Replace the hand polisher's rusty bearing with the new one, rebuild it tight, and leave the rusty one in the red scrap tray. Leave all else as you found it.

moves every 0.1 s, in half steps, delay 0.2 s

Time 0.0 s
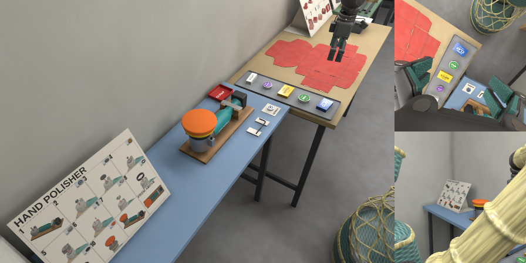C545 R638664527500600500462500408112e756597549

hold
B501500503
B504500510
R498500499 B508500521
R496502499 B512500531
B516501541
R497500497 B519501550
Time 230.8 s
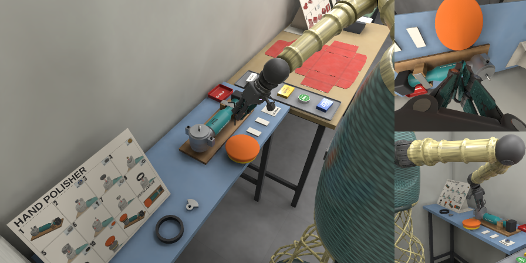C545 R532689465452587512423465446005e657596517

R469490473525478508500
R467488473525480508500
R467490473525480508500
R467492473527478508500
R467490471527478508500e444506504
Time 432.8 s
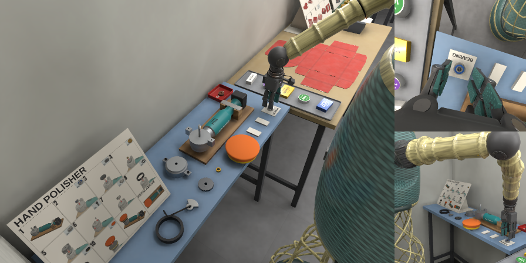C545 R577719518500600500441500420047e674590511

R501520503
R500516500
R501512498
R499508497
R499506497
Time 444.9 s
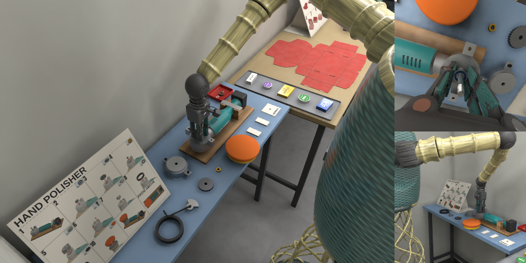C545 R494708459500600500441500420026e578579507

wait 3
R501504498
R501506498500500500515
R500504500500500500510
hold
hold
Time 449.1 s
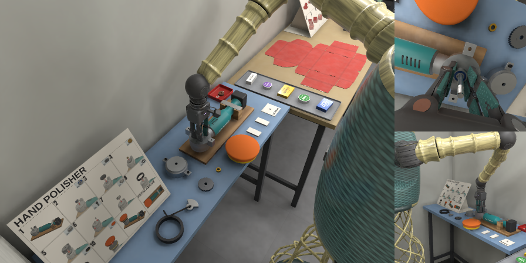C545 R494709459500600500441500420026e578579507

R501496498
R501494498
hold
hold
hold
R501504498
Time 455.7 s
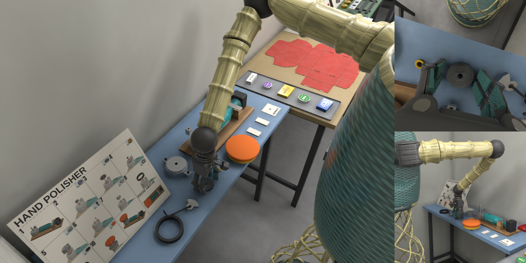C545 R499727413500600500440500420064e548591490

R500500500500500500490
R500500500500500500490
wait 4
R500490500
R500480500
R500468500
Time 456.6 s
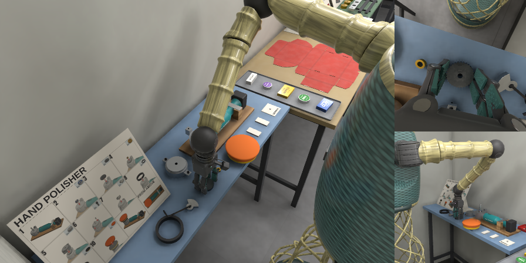C545 R499727413500600500441500420057e548591490

R502456501
R498440506e521462513
R496426511
R497416518
R496414526
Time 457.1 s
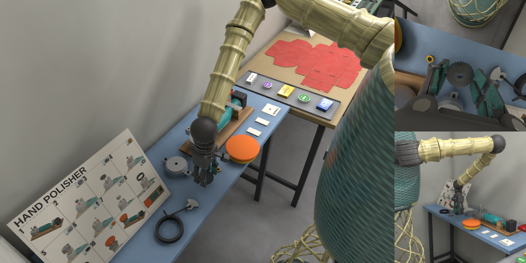C545 R499715414500600500441500420057e551584492

R495428544
R492448565
R491462581e565482533
R493468588e567488534
R493470590
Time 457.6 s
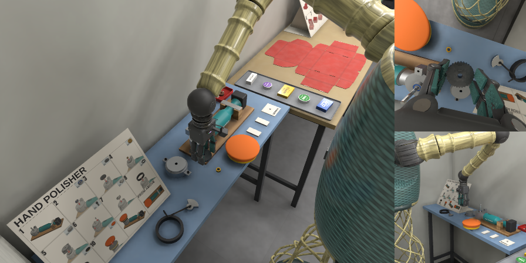C545 R497696426500600500441500420057e562570497

R490468591
R491476583
R492480573
R493488555
R494496538
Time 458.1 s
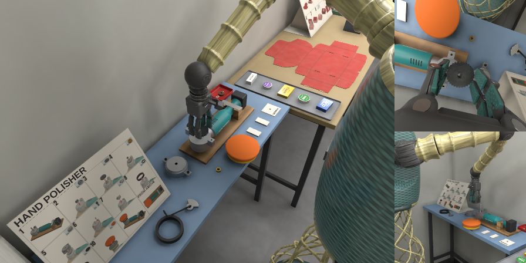C545 R495689450500600500441500420057e579567505

R496502526
R497506522
R498510514
R499512504
R500510500
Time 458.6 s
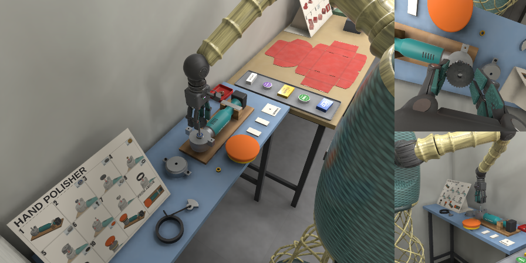C545 R494689459500600500441500420057e584567507

R500506500
R500502500
hold
hold
hold
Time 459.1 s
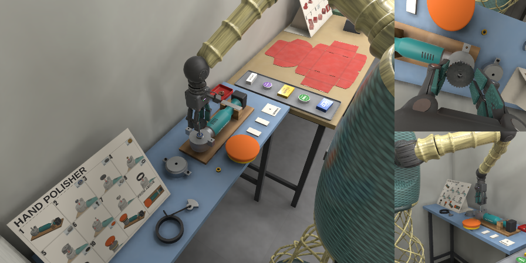C545 R494691459500600500441500420057e583569507

hold
R499500497
R499502497
R499504497
R499504497
R499504497
R500506500
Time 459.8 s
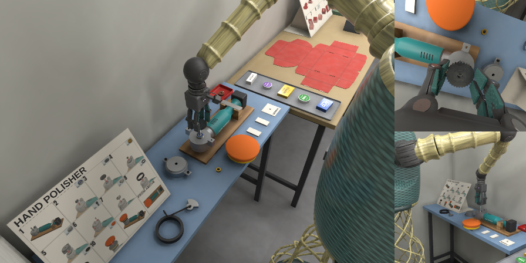C545 R494692459500600500441500420057e583569507

R500506500
R500506500
hold
hold
hold
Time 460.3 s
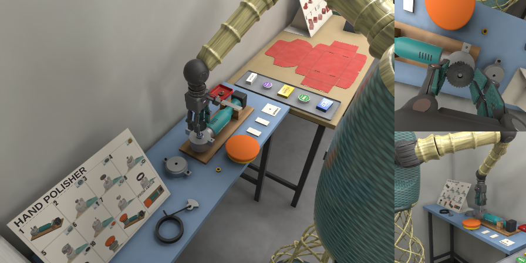C545 R494694459500600500441500420057e582570507

R501506498
R500512500
R500522500
R500528500
R500532500
R500530500
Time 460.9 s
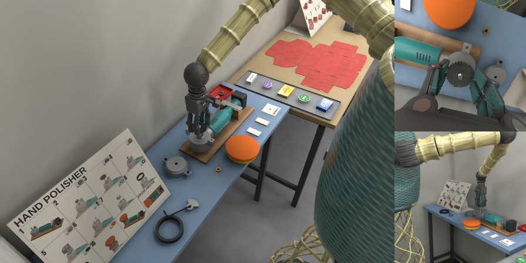C545 R494697459500600500441500420057e581572507

R500526500
R500520500
R500514500
R500510500
R500510500
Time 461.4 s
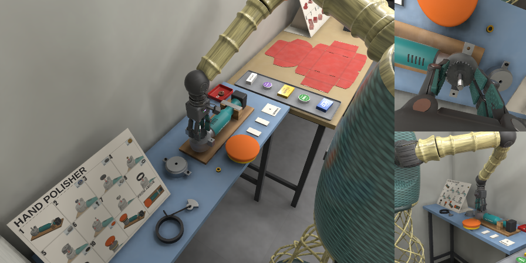C545 R494705459500600500441500420057e579576507

R500512500
R500514500
R500516500
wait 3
R500508500
R500504500498500499517
R500502500
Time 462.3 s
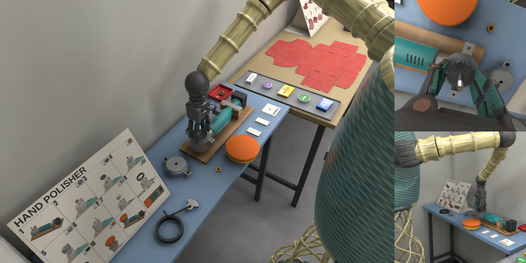C545 R494705459500600500441500420057e578576507

R501498498500500500500
R501494498
R501494498
hold
R498498499
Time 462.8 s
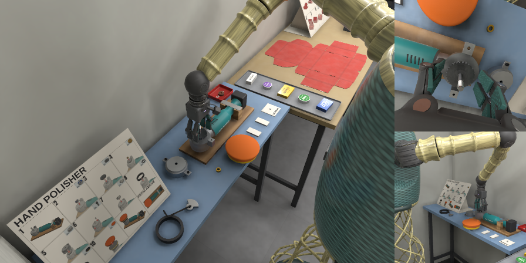C545 R494705459500600500441500420074e579576507

hold
hold
R503484499500500500503
R503464499500500500497
R502444501
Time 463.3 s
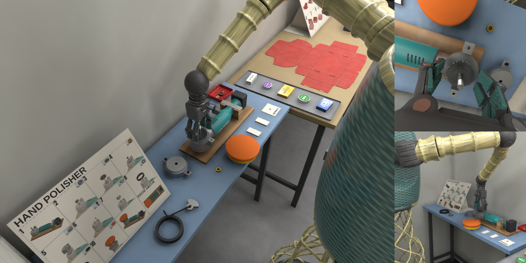C545 R494705459500600500441500420074e579576507

R505436497500500500489
R512448483
R519470466501500498490
R528500444e493496496
R537522430500500500490e483508495
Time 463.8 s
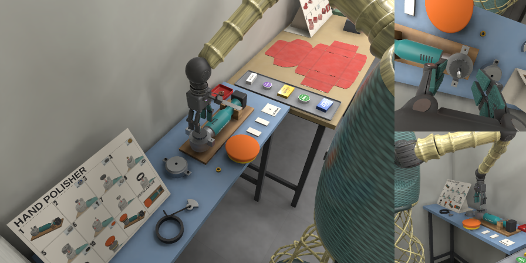C545 R496692458500600500440500420065e584568507

R544530419e475510492
R544528419500500500492e469508490
R542538427e467520492
R535552442498500499496
R525572462
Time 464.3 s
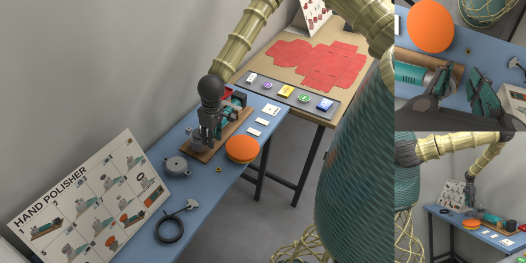C545 R507697438500600500441500420037e578569505

R513584477
R506578487500500500500
R502562494
R501544498
R503530499e496526501
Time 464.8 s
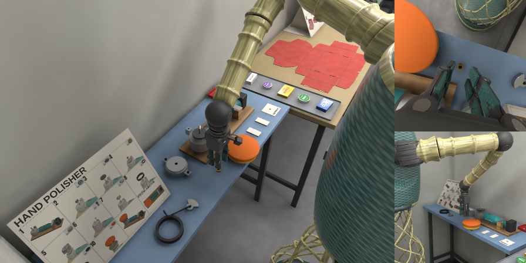C545 R511716430501600500440500420033e569581503

R500514500e501516503
R500504500
hold
hold
hold
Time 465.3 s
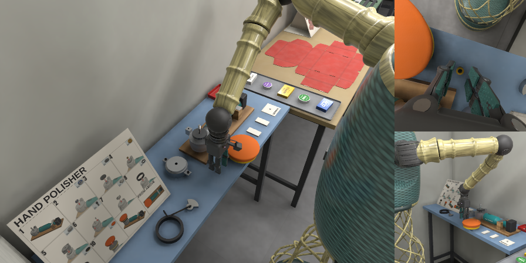C545 R511722430500600500440500420033e567586503

R500504500500500500503
R500510500500500500496
R503516499
R503518499
R500514500
R500510500
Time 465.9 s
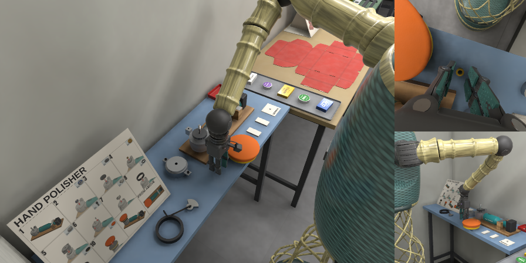C545 R512724430500600500440500420029e566588503

R501506498
R501504498
hold
hold
R500500500500500500471
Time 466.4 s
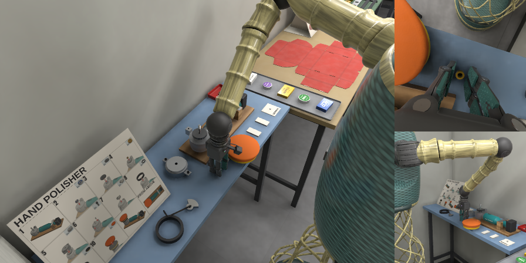C545 R512727430500600500440500420029e566590502

hold
hold
hold
hold
hold
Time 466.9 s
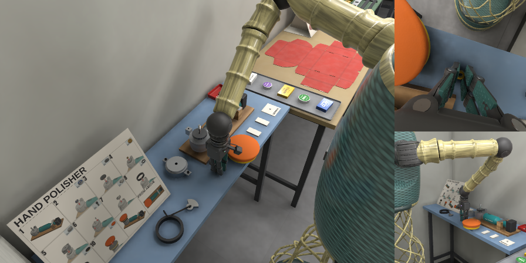C545 R512727430500600500440500420014e566590502

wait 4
R500490500
R500478500
R501466498
R500454500
R494434506e523456507
R490416513e533444508
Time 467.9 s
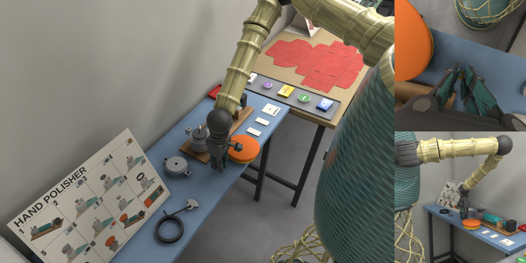C545 R512721430500600500441500420014e567586503

R488408519e536436507
R483410528e538438506
R471426547e539452508
R460446567e539470510
R452454579e535480509
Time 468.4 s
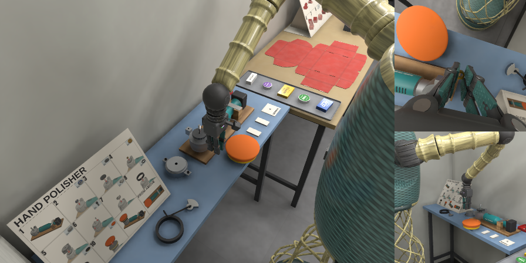C545 R508699435500600500441500420014e575571504

R454460580
R460468567
R467480551
R477494535
R484504524
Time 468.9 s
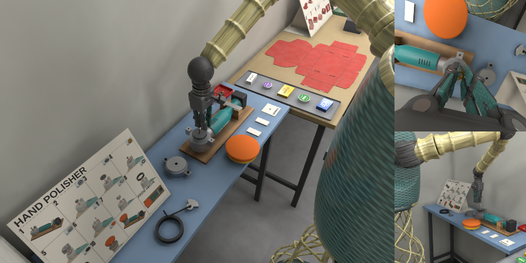C545 R497688455501600499440500420014e584566507

R491512514
R497514503
R498512499
R499510497
hold
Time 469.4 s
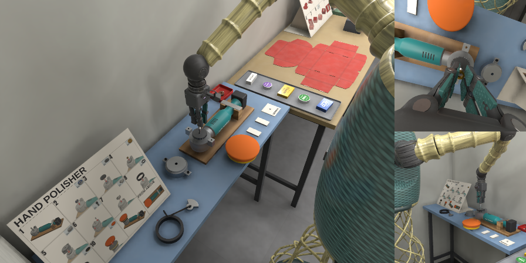C545 R494690459500600500441500420014e584568507

hold
hold
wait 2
R500502500
R500504500
R500506500
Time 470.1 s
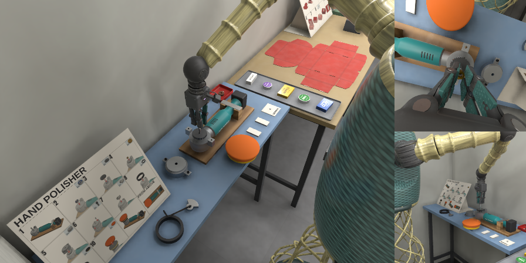C545 R494691459500600500441500420014e583568507

R500508500
R500508500
R499506497
R499508497
R501508498
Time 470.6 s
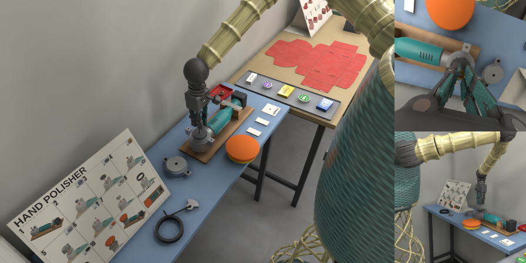C545 R494693459500600500441500420014e583569507

R500506500
hold
hold
hold
R500504500
R502510501
